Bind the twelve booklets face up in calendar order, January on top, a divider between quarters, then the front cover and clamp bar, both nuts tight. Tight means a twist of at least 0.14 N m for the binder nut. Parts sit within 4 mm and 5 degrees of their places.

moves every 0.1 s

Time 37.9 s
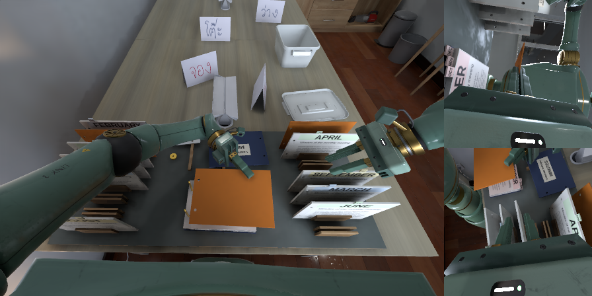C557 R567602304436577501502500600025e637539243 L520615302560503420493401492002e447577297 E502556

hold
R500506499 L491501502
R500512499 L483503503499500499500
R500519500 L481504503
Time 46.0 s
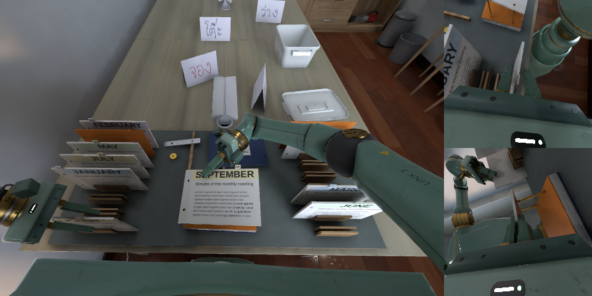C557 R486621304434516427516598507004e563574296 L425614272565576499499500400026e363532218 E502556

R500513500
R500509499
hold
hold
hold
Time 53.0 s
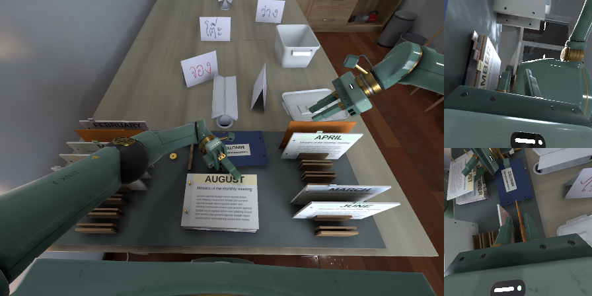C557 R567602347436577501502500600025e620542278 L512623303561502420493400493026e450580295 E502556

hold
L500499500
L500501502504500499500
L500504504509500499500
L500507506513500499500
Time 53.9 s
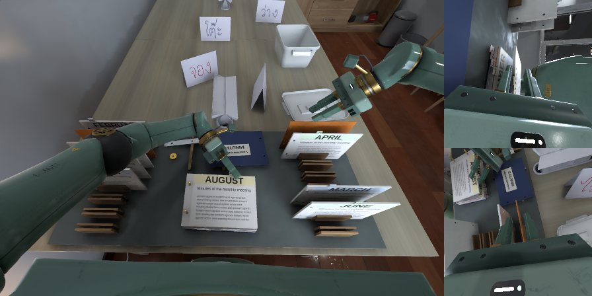C557 R567602347436577501502500600025e621542278 L512628307561529426491410458026e442577298 E502556

L500507505519500499500
L500506505519499499500
L500506504519499499500
L500506503519500499500
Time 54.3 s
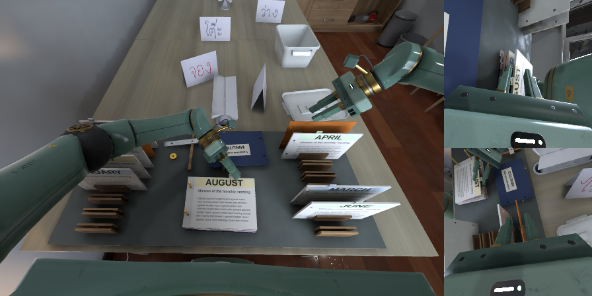C557 R567602347436577501502500600025e621542278 L512632309562547437490425434026e432575298 E502556

L500504503519500499500
L500497505519500499500
L497487507518500499500
L486474507514499499500
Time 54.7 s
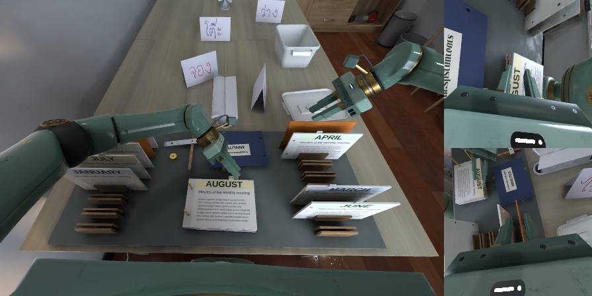C557 R567602347436577501502500600025e620542278 L511629311562562452490445417026e423572299 E502556

L474465505510498500500
L464464502508497501500
L459466500507497501500
L457468499507497501500
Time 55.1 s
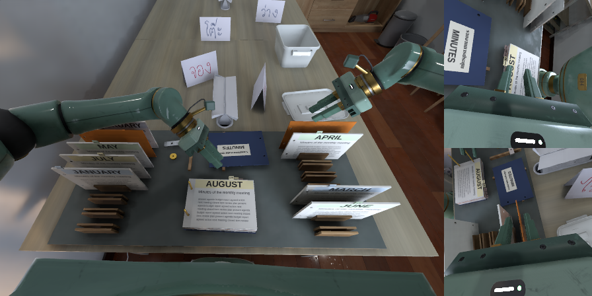C557 R567602347436577501502500600025e621542278 L496614313564568463494457410026e404561296 E502556

L456469499507498501500
L454472499507498501500
L452476500507498501500
L450481500508499500500
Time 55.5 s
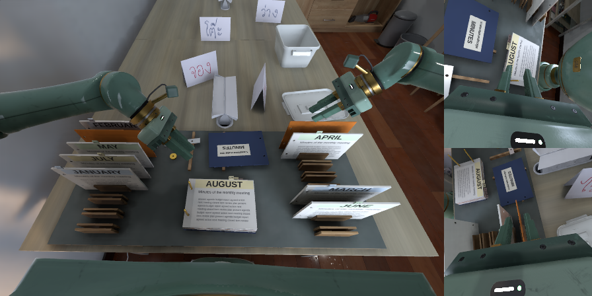C557 R567602347436577501502500600025e621542278 L476603312564572474498468405026e386552285 E502556

L449485500509500500500
L447490501509500500500
L446495501510500500500
L446499501510500500500
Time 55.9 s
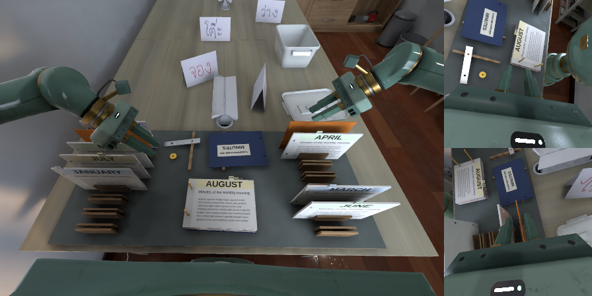C557 R567602347436577501502500600025e621542278 L454599313565575486499483401026e372546269 E502556

L445501501510500501500
L446504502509500501500
L449506501508501500500
L459506501507501500500
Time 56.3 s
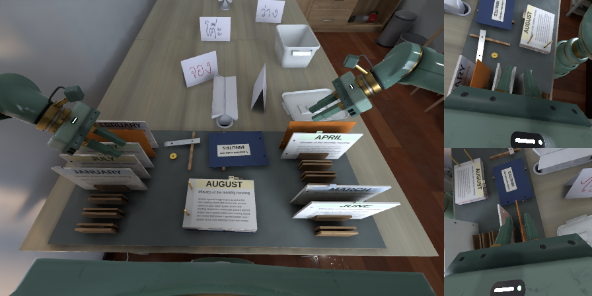C557 R567602347436577501502500600025e621542278 L432601313564576496499496400026e365542254 E502556

L470504501505500500500
L484502500503500500500
hold
L499500500
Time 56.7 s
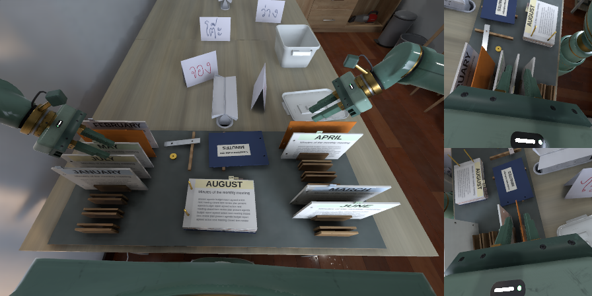C557 R567602347436577501502500600025e621542278 L426602313565576499498500400026e364541249 E502556

hold
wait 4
L501499499
hold
hold
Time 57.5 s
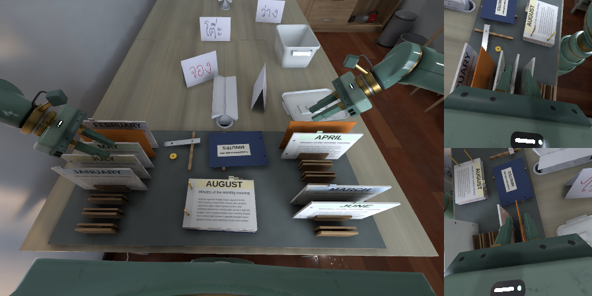C557 R567602347436577501502500600025e621542278 L426601313564576499498500400026e364541249 E502556

L500500500
hold
L500501500
L500505500
L500512500
L500519500
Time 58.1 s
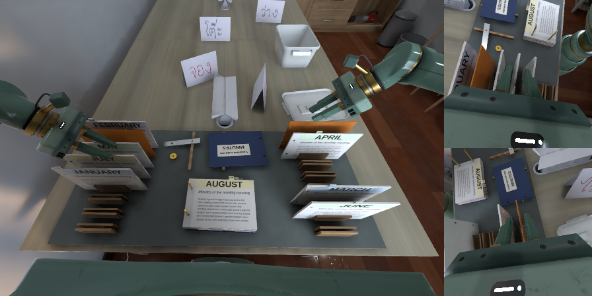C557 R567602347436577501502500600025e621542279 L426604314564576499498500400026e364542250 E502556

L500524500
L500522500
L500516500
L499508500
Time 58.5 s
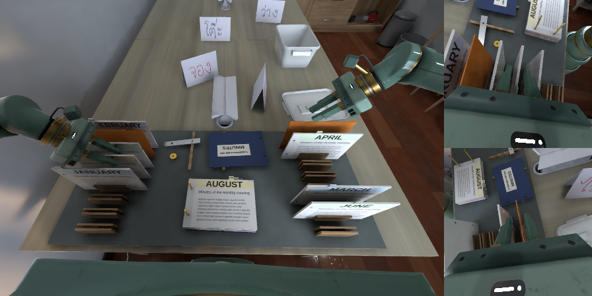C557 R567602347436577501502500600025e621542278 L426613314565576499498500400026e365544252 E502556

hold
hold
L500499499500500500474
hold
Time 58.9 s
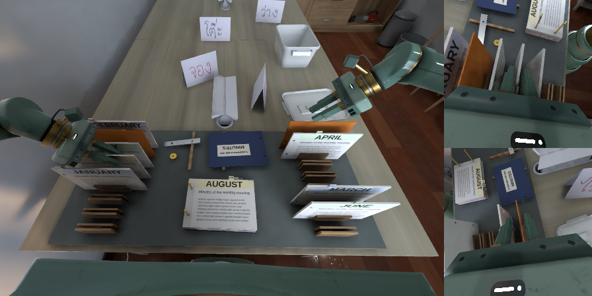C557 R567602347436577501502500600025e621542278 L426614314565576499498500400005e365545252 E502556

hold
hold
L500499500
L500493500
L500485500
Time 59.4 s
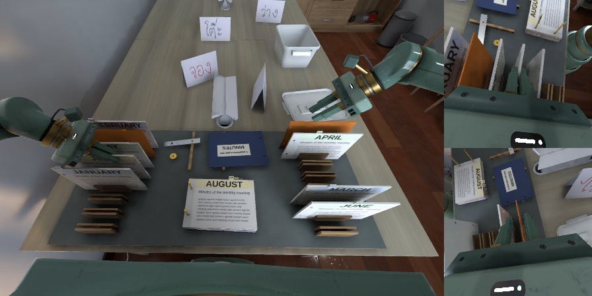C557 R567602347436577501502500600025e621542278 L426613314565576499499500400005e365544252 E502556

L500475500
L500467500
L500459499
L500453499500500500500
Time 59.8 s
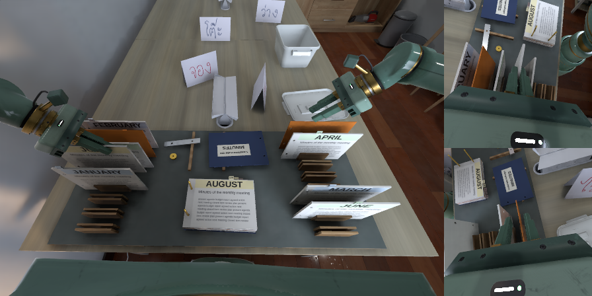C557 R567602347436577501502500600025e621542278 L426599314564577499499500400005e364541249 E502556

L500449499
L502448499
L507450498497500500500
L514456497493501500500e503493515
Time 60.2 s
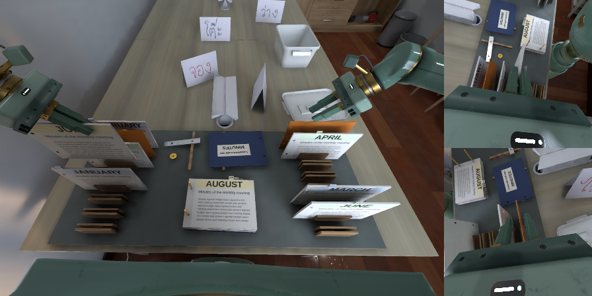C557 R567602347436577501502500600025e621542279 L427578314564577498499498400005e363537248 E502556

L525472496488501500500
L534489495484501499500
L538499493481501499500
L538501493481501500500
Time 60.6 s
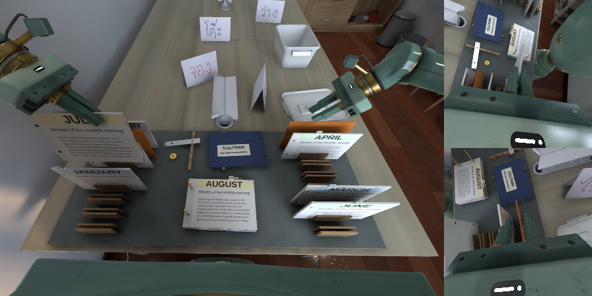C557 R567602347436577501502500600025e621542278 L440571312564574480498476403005e367537260 E502556

L538503493482502500500
L538505493482501500500
L537508493481501500500
L537509494482501500500
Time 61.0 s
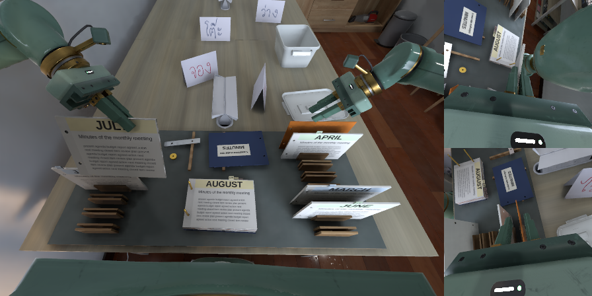C557 R567602347436577501502500600025e620542279 L456573309563566459496450413005e375541275 E502556

L538511494482501500500e524511529
L538512494482501500500e526512527
L538513494481501500500
L538514494481500500500
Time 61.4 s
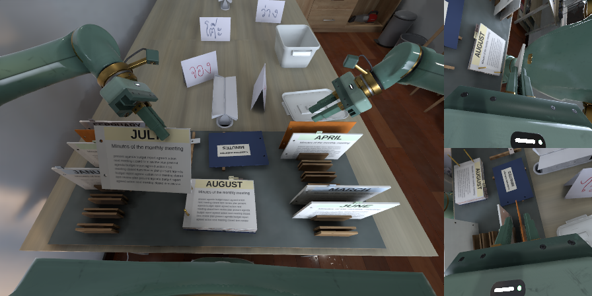C557 R567602347436577501502500600025e620542279 L472579307562552441494428431005e387547288 E502556

L539516494482500500500
L540518495482501500500
L541521495482501500500
L541525495482500500500
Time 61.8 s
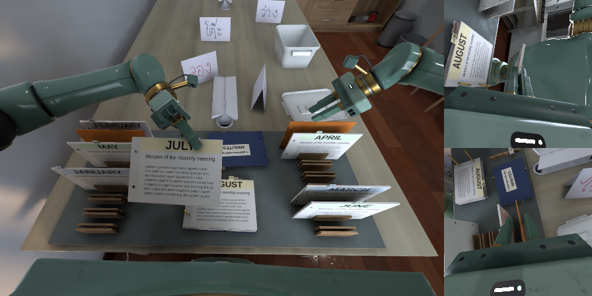C557 R567602347436577501502500600025e620542279 L489587305561534428493412453005e402557296 E502556

L540529495484500500500
L538532496485500500500
L537534497486500500500
L537534497486500500500
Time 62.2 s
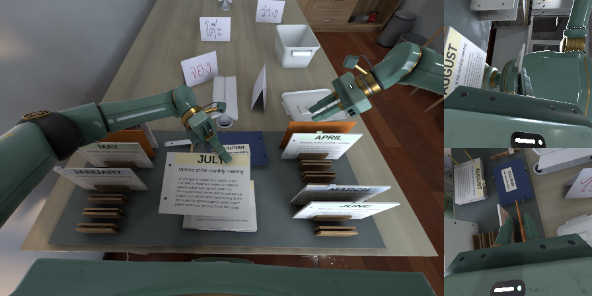C557 R567602347436577501502500600025e620542279 L506600304561516422493403475005e422569300 E502556

L536534496487500500500
L532533497488500500500
L519526498493500501500
L508517499497499501500
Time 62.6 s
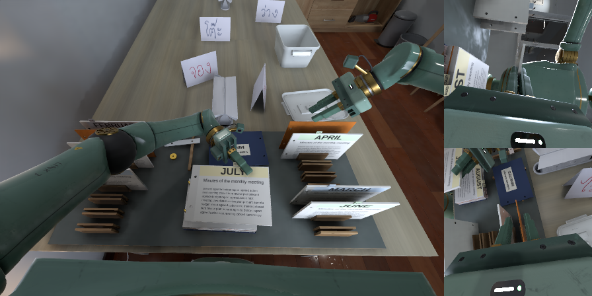C557 R567602347436577501502500600025e620542279 L519613302560502420493401492005e445577297 E502556

L500509500
L499503500500500500500
hold
hold
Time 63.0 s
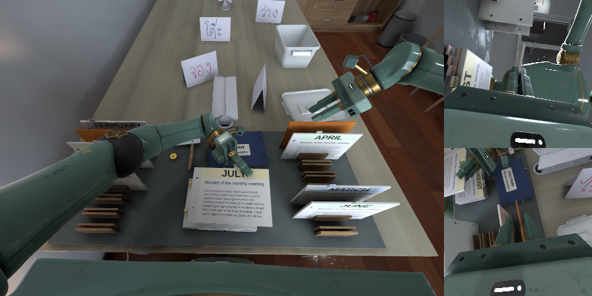C557 R567602347436577501502500600025e620542279 L519615303560502420493401492005e448578297 E502556

R500505499 L493501500
R500512499 L486502501499499501500
R500519499 L484503501
R500523499 L488502500
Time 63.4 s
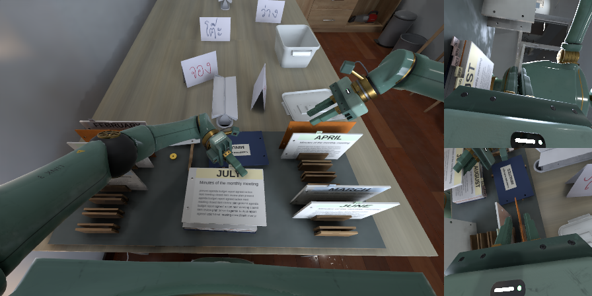C557 R567607347436577501501500600025e620544279 L515616303561502421494401492005e443578297 E502556

R501521499 L493503500
R501516498 L497504500
R500508499 L499506499
L499508499
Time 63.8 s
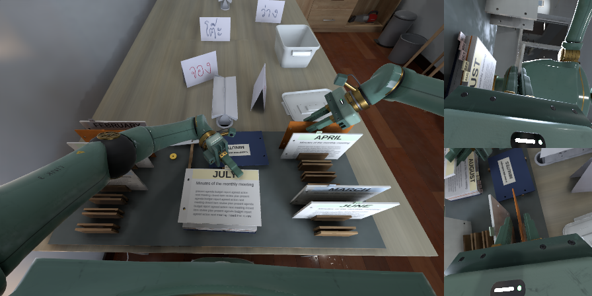C557 R568614347436577501502500600025e619548280 L513618303561502421494401492005e444579296 E502556

L500511499
L500513499
L501509499
hold
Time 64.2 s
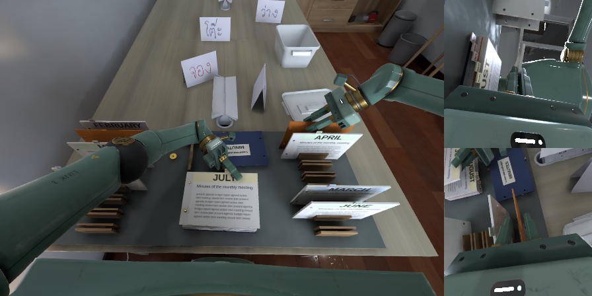C557 R568614347436577501502500600025e619548280 L513623303561502421494401492005e450580294 E502556

hold
hold
R500499499500500500474 L500499500500499500521
hold
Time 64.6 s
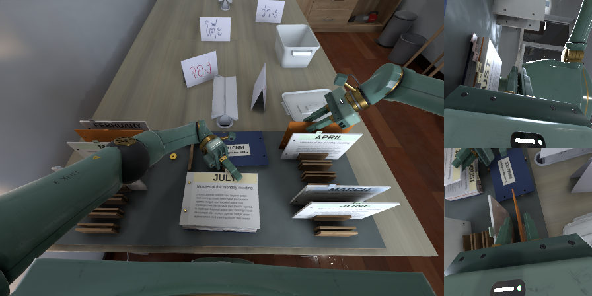C557 R568614347436577501502500600024e619548280 L513623303561503421494401492016e450580295 E502556

hold
hold
R500495500 L500501500502500500500
R499487500 L500503502506500499500
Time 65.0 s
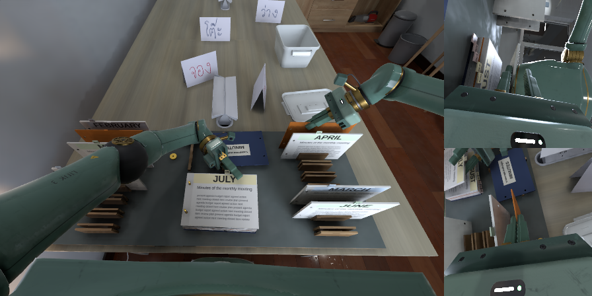C557 R568613346436577501502500600002e619547279 L513623303561503421494401491026e449580295 E502556

R500477500 L500505505511500499500
R500469500 L500507507515500499500
R500460500 L500507508518500499500
R500453500 L500507508519500499500
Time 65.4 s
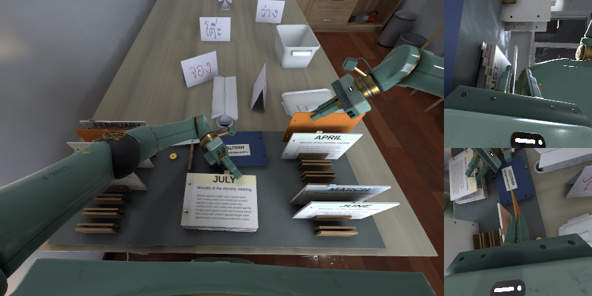C557 R568601347436577501502500600002e621542278 L513626306561518423492405471026e445578297 E502556

R500447499 L500506507520500499500
R500445499 L500506506520500499500
R495449496497500500500 L500506505519499499500
R487457491492500500500 L500506504519499499500
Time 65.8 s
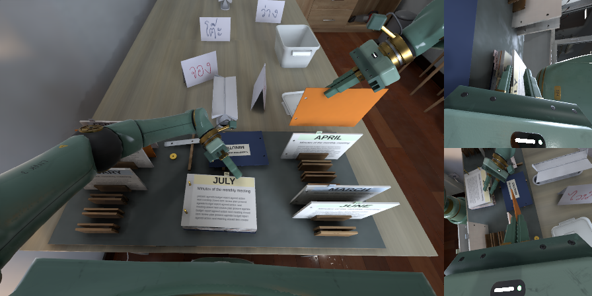C557 R567579346436577500502501600002e622533277 L513629308562539431491417445026e435575298 E502556

R478471485487501500500 L500505503519500499500
R472487482483502499500e490489511 L500505502519500499500
R470498480481502499500e488494514 L500501504519500499500
R469502480481501500500e487499515 L499492507518500499500
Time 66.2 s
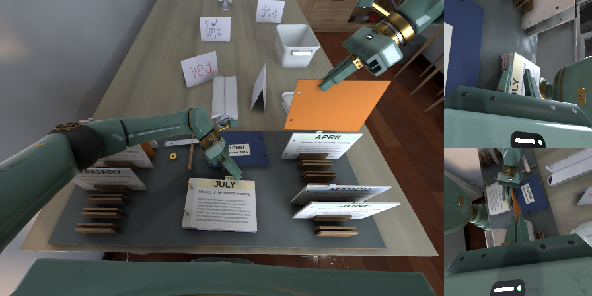C557 R556571339437576484505524597002e619528281 L513631310562556445490436424026e426573298 E502556

R468504479480502500500 L492480508516499499500
R469506479480502499500 L479469508512498500500
R469509480481502499500 L467464508509498500500
R468511480481502500500 L460466506508498501500
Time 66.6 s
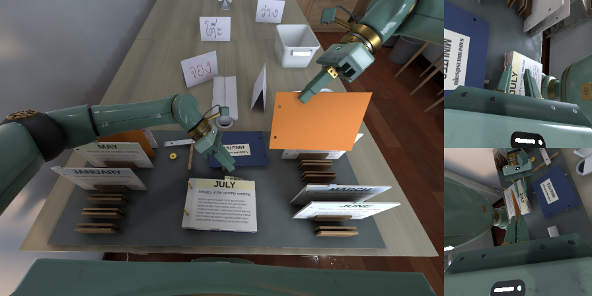C557 R543574330437569465508551586002e613530287 L505620313563565458492452413026e412565298 E502556

R468512480481502500500 L457469504507498501500
R469513480481502500500 L456471504506497501500
R469514480481502499500 L454473504506497501500
R468516480481502499500 L452475505507498501500
